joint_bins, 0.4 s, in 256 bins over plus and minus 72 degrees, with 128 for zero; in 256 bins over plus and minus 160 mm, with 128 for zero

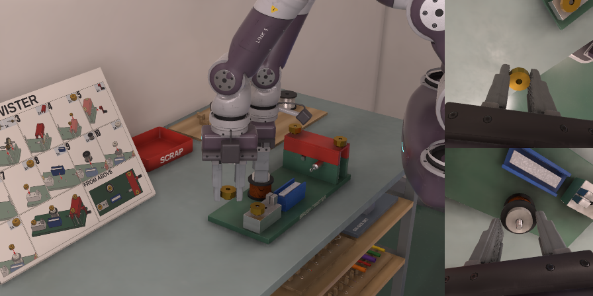R joints -16 39 25 94 0 21 2, 435 -81 76, 0 0 -100, -26 97 0, 49. L joints -3 25 28 95 -1 32 111, 448 171 153, 0 1 -100, -96 -28 0, 28. Torso joints 735. Base. Camera 194 1313 790, 21 -88 -43, -97 -23 2

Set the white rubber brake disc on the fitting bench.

128 130 129 127 128 126 128 131 128 128 128 128 128 128 128 51 128 128 128 128
